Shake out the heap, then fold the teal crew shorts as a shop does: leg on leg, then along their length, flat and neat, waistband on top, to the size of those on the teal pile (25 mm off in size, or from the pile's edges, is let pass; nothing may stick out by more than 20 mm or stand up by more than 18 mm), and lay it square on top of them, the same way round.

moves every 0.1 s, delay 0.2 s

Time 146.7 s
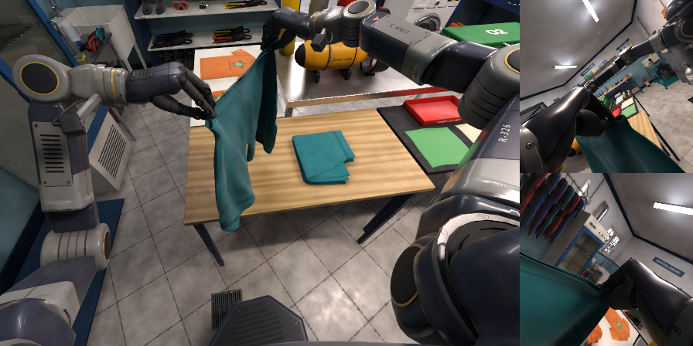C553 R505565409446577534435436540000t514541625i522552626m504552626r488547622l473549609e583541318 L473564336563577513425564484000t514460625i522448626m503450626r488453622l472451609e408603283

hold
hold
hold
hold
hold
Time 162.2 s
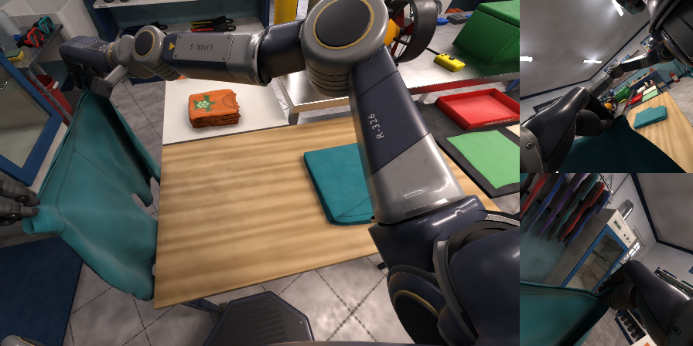C554 R403565360438576520427435524000t514541625i522552626m504552626r488547622l473549609e524529317 L418564283567566535441575470000t514460625i522448626m503450626r488454622l472451609e397615231

hold
hold
hold
hold
hold
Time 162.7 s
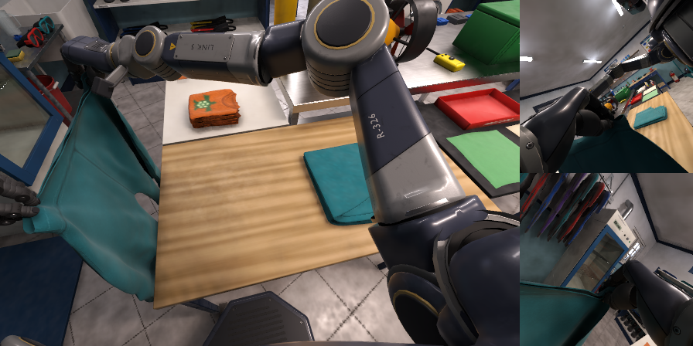C554 R403565360438576520428435524000t514541625i522552626m504552626r488547622l473549609e524529317 L418564283567566535441575470000t514460625i522448626m503450626r488454622l472451609e397615232

hold
hold
hold
hold
hold
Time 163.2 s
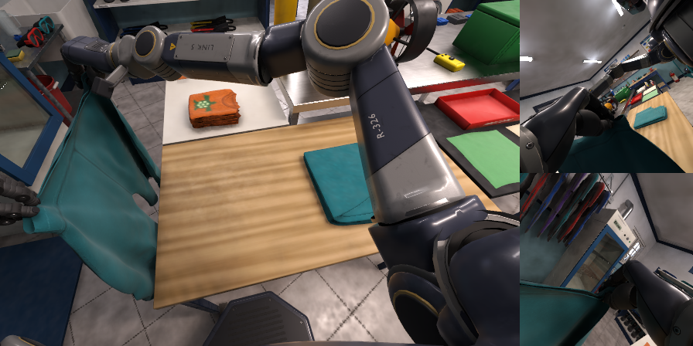C554 R403565360438576520427435524000t514541625i522552626m504552626r488547622l473549609e524529317 L418564283567566535441575470000t514460625i522448626m503450626r488454622l472451609e397615232

hold
hold
hold
hold
hold
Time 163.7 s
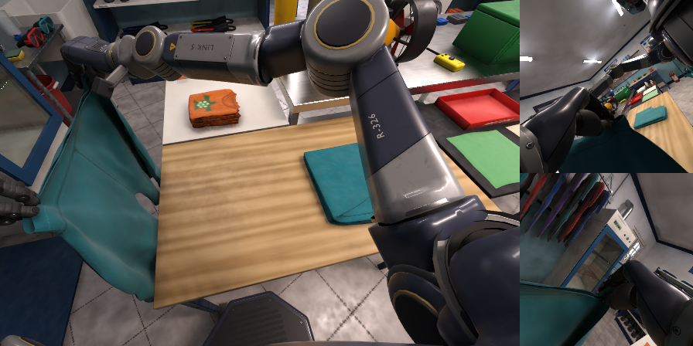C554 R403565360438576520427435524000t514541625i522552626m504552626r488547622l473549609e524529317 L418564283567566535441575470000t514460625i522448626m503450626r488454622l472451609e397615232

hold
hold
hold
hold
hold
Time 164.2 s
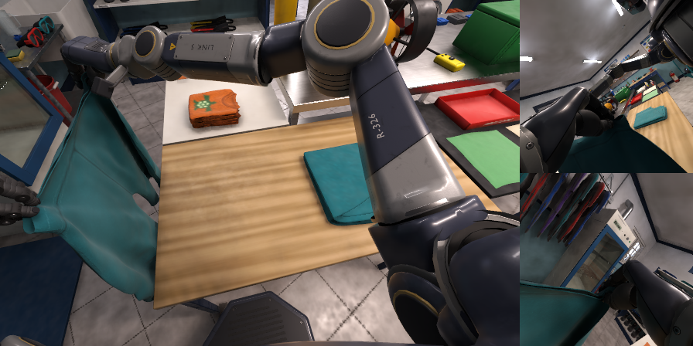C554 R403565360438576520427435524000t514541625i522552626m504552626r488547622l473549609e524529317 L418564283567566535441575470000t514460625i522448626m503450626r488454622l472451609e397615232

hold
hold
hold
hold
hold
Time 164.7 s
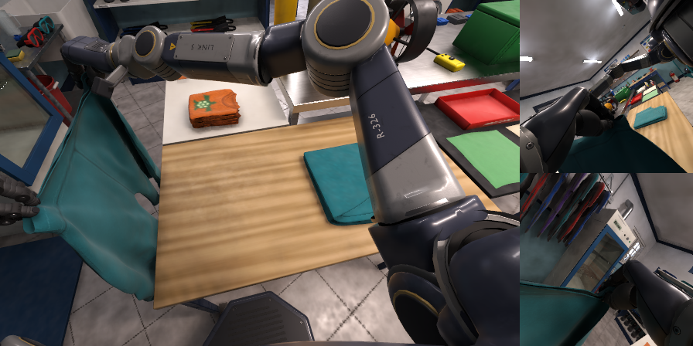C554 R403565360438576520427435524000t514541625i522552626m504552626r488547622l473549609e524529317 L418564283567566535441575470000t514460625i522448626m503450626r488454622l472451609e397615232

hold
hold
hold
hold
hold
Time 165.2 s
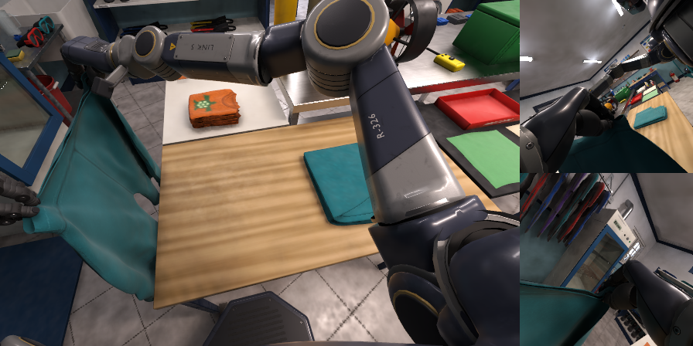C554 R403565360438576520427435524000t514541625i522552626m504552626r488547622l473549609e524529317 L418564283567566535441575470000t514460625i522448626m503450626r488454622l472451609e397615232

hold
hold
hold
hold
hold
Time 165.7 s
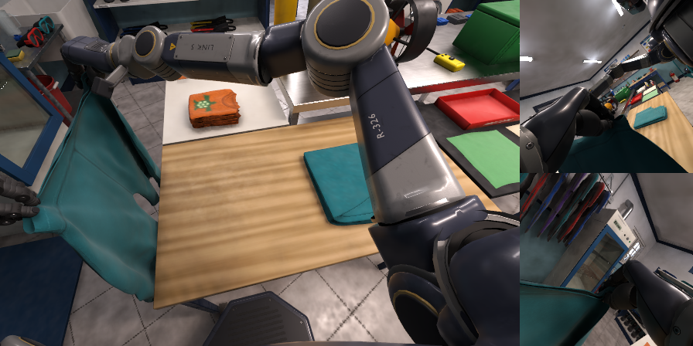C554 R403565360438576520427435524000t514541625i522552626m504552626r488547622l473549609e524529317 L418564283567566535441575470000t514460625i522448626m503450626r488454622l472451609e397615232

hold
hold
R500500498502499499500 L500501498
R501500498504497499500 L501501498500500501500
R502500498507496499500 L502501498
R503501498509495498500 L503501498499501501500
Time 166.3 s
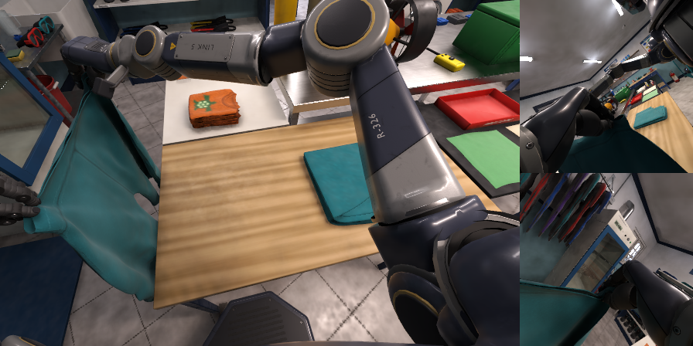C554 R403565360439577520427436523000t514541625i522552626m504552626r488547622l473549609e524529317 L418564283567566535441575470000t514460625i522448626m503450626r488454622l472451609e397615232

R504502497509494497500 L505502499499501501500
R506502498510494498500 L507503499
R507503498511493498500 L508503499499500501500
R508503499510493497500 L509503499499501502500
R509504499509494497500 L509504500
